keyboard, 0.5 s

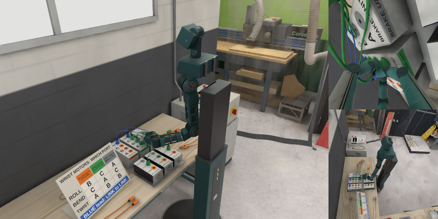R -186 1119 1537, -58 65 49, -30 38 -87, 15, tips 0 -18 153, -9 -5 138, -17 10 153. Base. Camera 1252, -1 48 88, 100 2 0

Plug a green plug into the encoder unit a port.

> f2 x15
